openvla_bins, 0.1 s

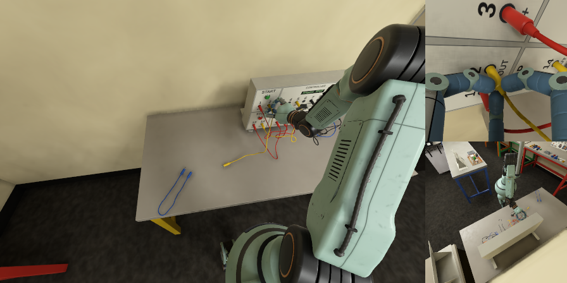R 290 -166 801, -30 -42 86, -16 91 38, 10, tips 0 -10 131, 13 8 131, -12 7 131. Base. Head -9 54. Camera 762, 0 -58 -81

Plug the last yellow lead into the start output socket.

128 128 128 128 128 128 42 128 126 128 128 128 128 128 128 128 128 128 128 128 128
